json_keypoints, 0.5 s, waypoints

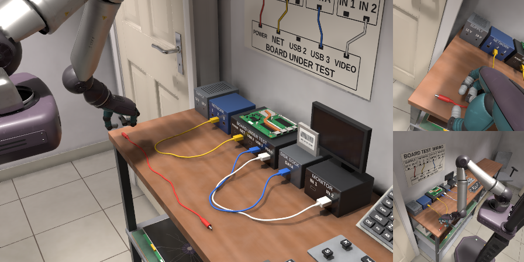R 362 262 46, 0 22 -98, 100 2 0, 11, tips 18 28 106, 18 66 108, 6 43 74, -10 41 66, -21 39 60. Base. Camera 45 -872 637, 39 79 -47, 88 -47 -5
{"arm": {"points": [362.3, 235.7, 162.9, 346.3, 261.4, 45.8, 377.7, 261.9, 45.8], "thumb": [17.5, 28.0, 106.4], "index": [17.6, 65.6, 108.2], "middle": [6.5, 43.2, 74.2], "ring": [-9.7, 40.6, 65.6], "little": [-21.1, 39.0, 59.6]}, "base": [0.0, 0.0, 0.000]}

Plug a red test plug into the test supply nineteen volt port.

{"arm": {"points": [376.1, 251.7, 117.8, 357.4, 275.2, 0.6, 388.6, 278.8, 0.5], "index": [17.2, 65.5, 108.5], "middle": [6.5, 43.2, 73.6], "ring": [-9.7, 40.6, 64.9], "little": [-21.3, 39.5, 59.3]}}
